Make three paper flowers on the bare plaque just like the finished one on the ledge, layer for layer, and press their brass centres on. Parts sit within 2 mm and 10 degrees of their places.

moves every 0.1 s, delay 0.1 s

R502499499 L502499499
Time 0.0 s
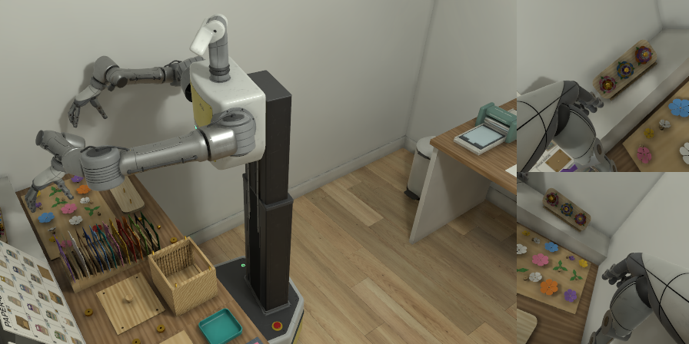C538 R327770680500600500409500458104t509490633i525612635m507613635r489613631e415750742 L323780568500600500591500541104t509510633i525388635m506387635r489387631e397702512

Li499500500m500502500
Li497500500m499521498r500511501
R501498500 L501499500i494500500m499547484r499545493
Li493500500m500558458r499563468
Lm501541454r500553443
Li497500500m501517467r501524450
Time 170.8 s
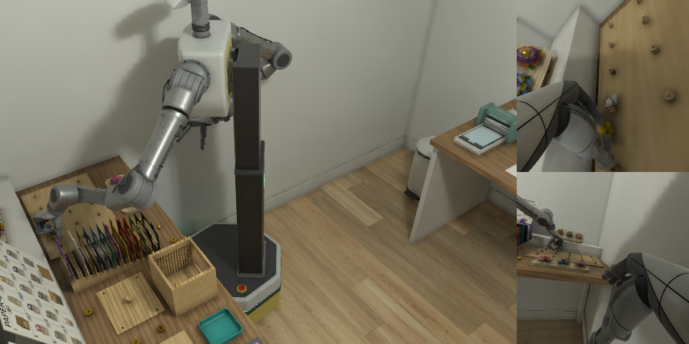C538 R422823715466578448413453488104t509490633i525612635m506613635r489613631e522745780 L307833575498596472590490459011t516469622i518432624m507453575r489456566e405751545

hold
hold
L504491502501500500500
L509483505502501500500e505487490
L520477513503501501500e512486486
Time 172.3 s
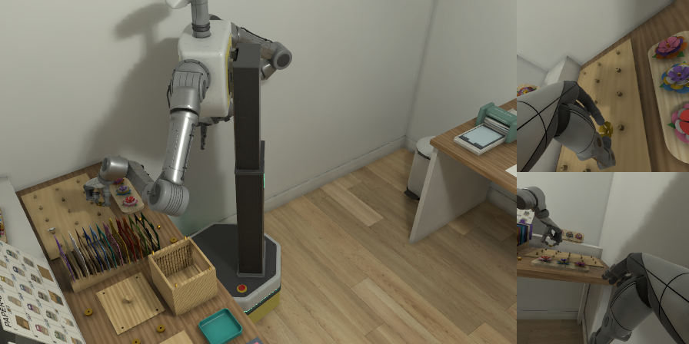C538 R422823715466578448413453488104t509490633i525612635m506613635r489613631e522745780 L349820609495599484589497454010t517469622i518432624m507453574r489455566e430754541

L549502536e530519513
L542504532503501500500e526517513
L532506526503501500500
L518511516
L508513507
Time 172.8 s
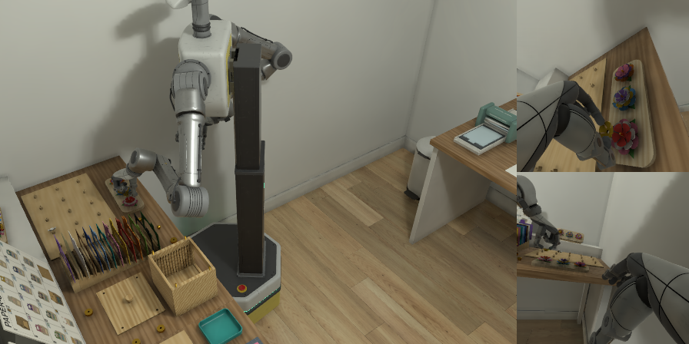C538 R422823715466578448413453488104t509490633i525612635m506613635r489613631e522745780 L370822625494599489588501453010t517469622i518432624m507453574r489455566e445764547

L501510501
L500504500
hold
hold
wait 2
L499500500
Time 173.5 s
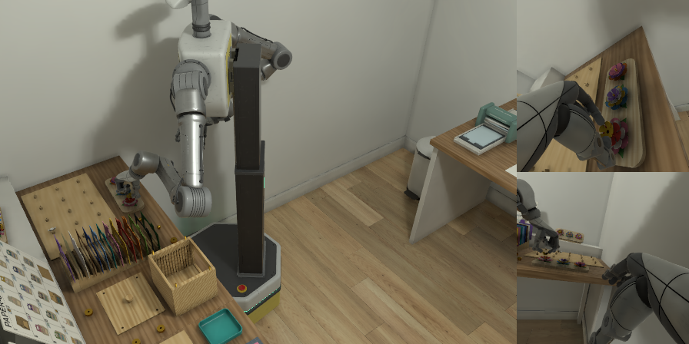C538 R422823715466578448413453488104t509490633i525612635m506613635r489613631e522745780 L370825626494599490588500453010t517469622i518432624m507453574r489455566e447766549

hold
L499500500
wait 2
L499502500499499501500
L497503500499498501500
L498506500499499501500t499497500i501503499
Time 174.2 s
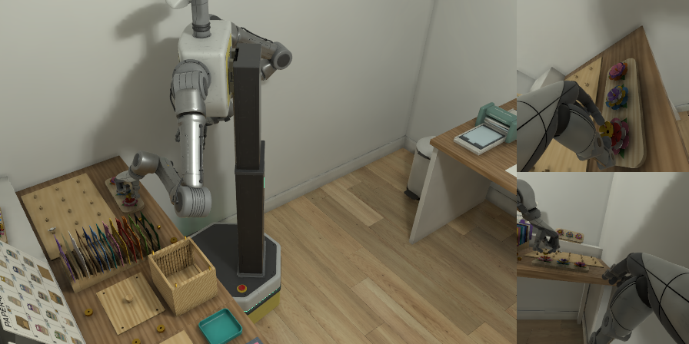C538 R422823715466578448413453488104t509490633i525612635m506613635r489613631e522745780 L370826625494599489588501453010t517469622i518432624m507453574r489455566e447766549

L499507500t499497500
L500507500t499497500
L500505500t499497499
L500503500t499497499
Lt499497499
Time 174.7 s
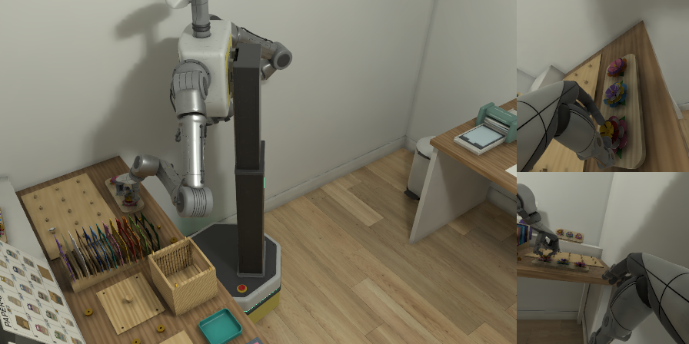C538 R422823715466578448413453488104t509490633i525612635m506613635r489613631e522745780 L369829625493599488589501454010t516469623i519432624m507453574r489455566e448768551

Lt499497499
Lt499497499
Lt499498499
Lt500499500i500501500
Lt500501500i500499500
L499499501
Lt500501500i500498500
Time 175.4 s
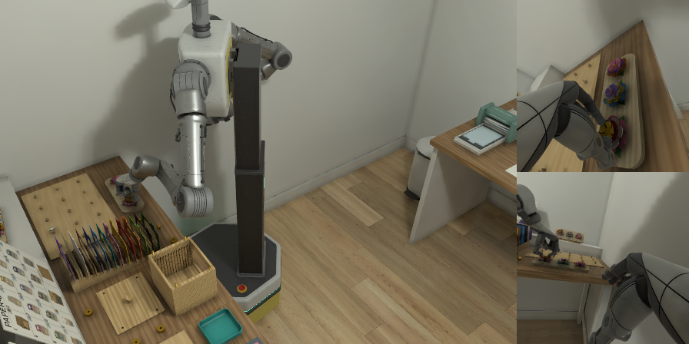C538 R422823715466578448413453488104t509490633i525612635m506613635r489613631e522745780 L369829625493599488589501454011t516469623i519431624m507453574r489455566e448768551

Lt499503500i499496500m500500502r500501502
Lt499506500i499493500m500500504r500501504
Lm500500505r500501504
Lm500500504r500500503
Lr500500502
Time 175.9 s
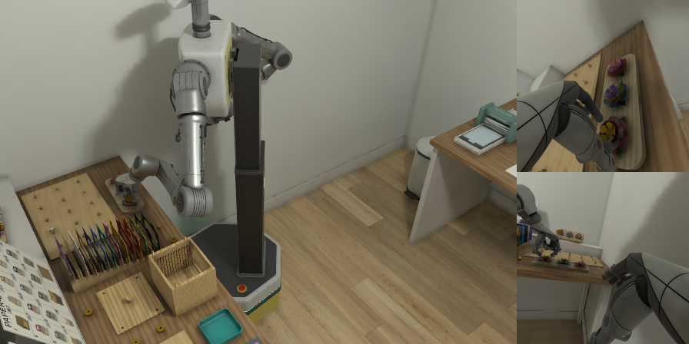C538 R422823715466578448413453488104t509490633i525612635m506613635r489613631e522745780 L369829626493599488589501454020t515475623i518424624m507453578r489457569e447768551

L500499500
L500494500m500500501
L500489499500499500500
L498484499499494501500
L496481499498488501500
L490478496497483501500
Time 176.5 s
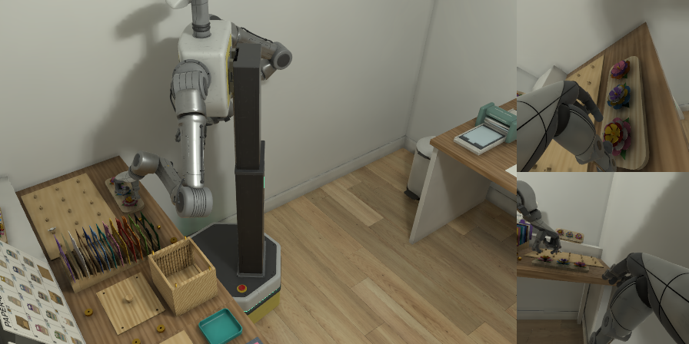C538 R422823715466578448413453488104t509490633i525612635m506613635r489613631e522745780 L369825625493599488590501457021t515475622i518424624m507453580r489456571e448768551

L483476491496481501500e489516517
L473479486496480502500e481515517
L466483483496480502500
L462489480496479502500
L461492479496479502500
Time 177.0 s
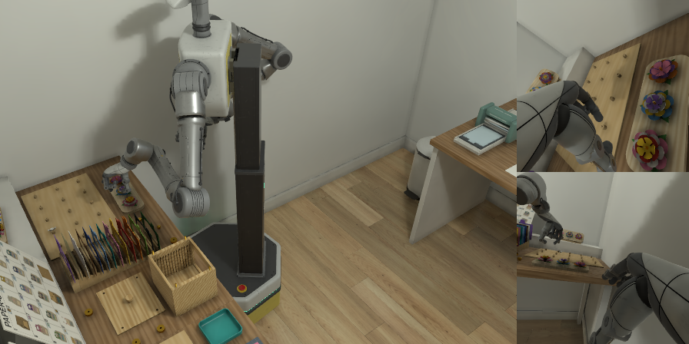C538 R422823715466578448413453488104t509490633i525612635m506613635r489613631e522745780 L359815620495598481599502488021t515476622i518424624m507453580r489456571e442775559

L461495479496480502500
L461496480496480502500e468510520
L461497480496479502500e466508520
L461497480496479502500
L461498480495480502500
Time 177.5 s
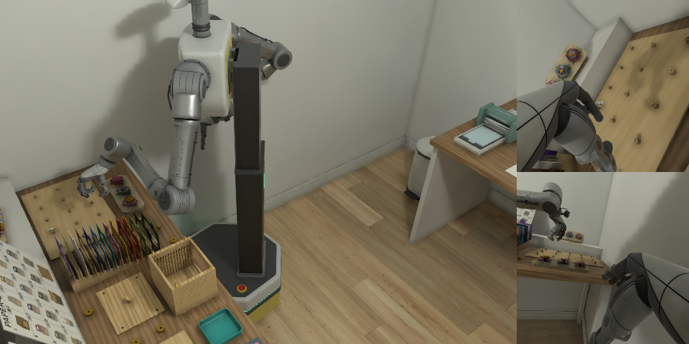C538 R422823715466578448413453488104t509490633i525612635m506613635r489613631e522745780 L339812609501597475597505523021t515475622i518424624m507453580r489456571e427781569

L461500481495480502500
L461501482496480503500
L461503482496479503500e462498522
L461506482496480502500
L462509483496480502500
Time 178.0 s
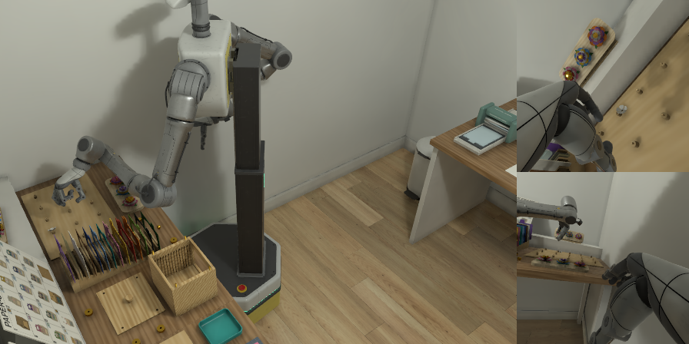C538 R422823715466578448413453488104t509490633i525612635m506613635r489613631e522745780 L320813599508595470583510556021t515475622i518424624m507453580r489456571e409783581

L465516484496480503500
L470521485496480503500
L480524488496481503500
L489523491497483503500
L496519494498489502500
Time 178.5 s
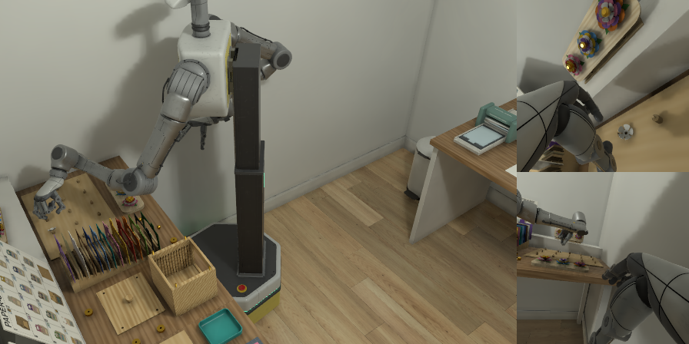C538 R422823715466578448413453488104t509490633i525612635m506613635r489613631e522745780 L304822591517593469558516580021t515475622i518424624m507453580r489456571e392780594

L498513496499495501500
L499507498
hold
hold
hold
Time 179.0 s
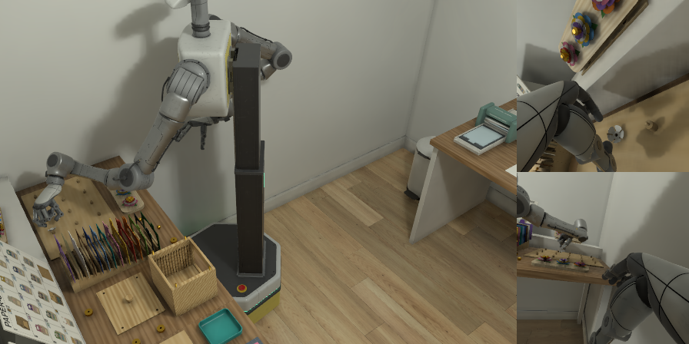C538 R422823715466578448413453488104t509490633i525612635m506613635r489613631e523745780 L302828589519593469549519585021t515476622i518424624m507453580r489456571e389779599

hold
hold
L502499499
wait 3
L500503500
L499508499
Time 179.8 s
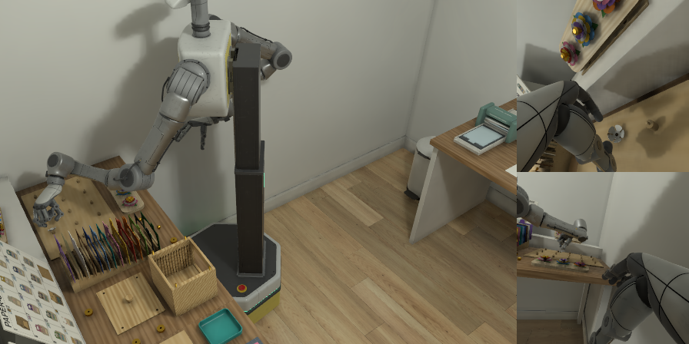C538 R422823715466578448413453488104t509490633i525612635m506613635r489613631e523745780 L303828589518593469549519585021t515476622i518424624m507453580r489456571e389779599

L500510499
L500510499
L501509498
L500508498
hold
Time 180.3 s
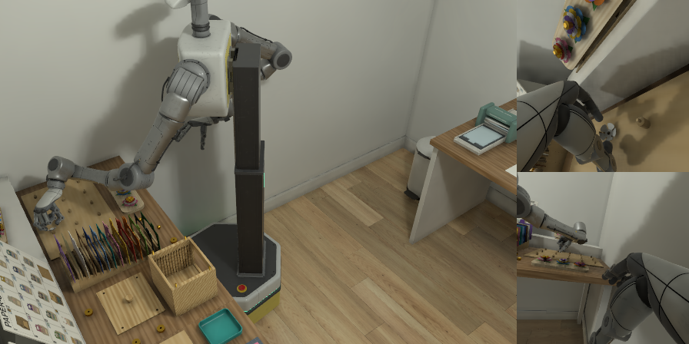C538 R422823715466578448413453488104t509490633i525612635m506613635r489613631e523745780 L302833589519593469549519585021t515476622i518424624m507453580r489456571e389779600

hold
hold
hold
Lt501496500i500504500
Lt501493500i500507500
Lt502490500i501510500
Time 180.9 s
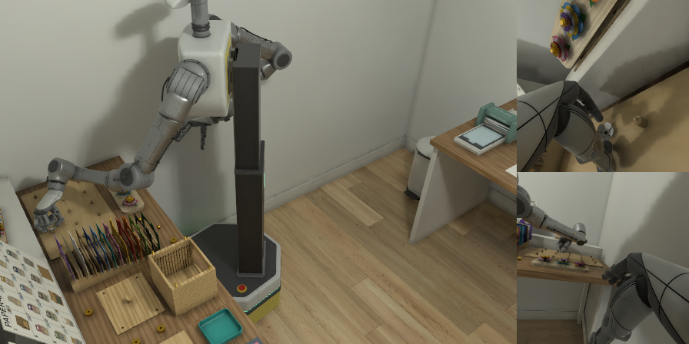C538 R422823715466578448413453488104t509490633i525612635m506613635r489613631e523745780 L302835588518593469549519585018t516474622i518426624m507453580r489456571e389779600

Lt501495500i501506500
Lt500499499i500501499
Lt500497499i500502499m500500498r500500499
Li500502499m500500497r500500497
L501497500i500503499m500500496
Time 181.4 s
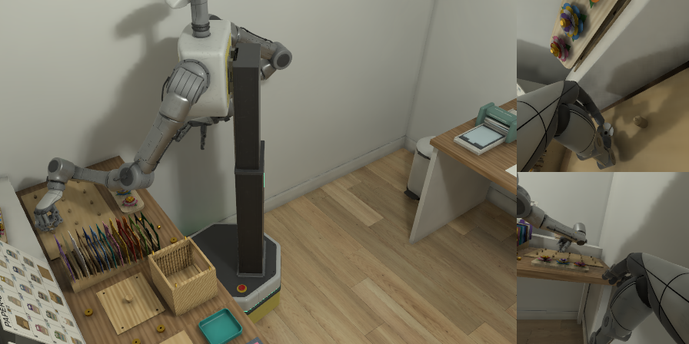C538 R422823715466578448413453488104t509490633i525612635m506613635r489613631e523745780 L302834588518593469549519585010t517468622i518431624m507453579r489456570e389779600

L501495500m500500497r500500497
L501492501m500500497r500499498e499498495
L501492501r500499498
hold
L501498500
